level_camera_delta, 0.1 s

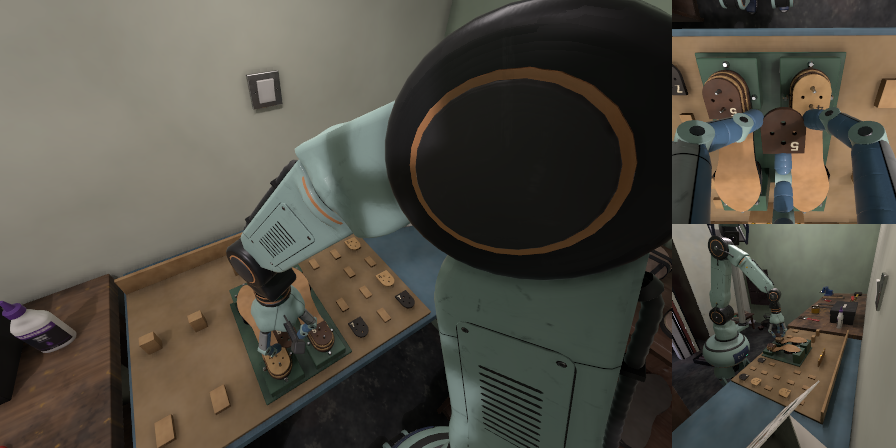R -103 557 269, 1 100 0, -100 1 -2, 42, tips 0 -30 146, 25 14 146, -25 14 146. Base. Camera 676, 0 68 73, 100 0 0

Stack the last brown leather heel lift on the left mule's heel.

R477501480499500501485t500507498i492494497m507496498 B500500500
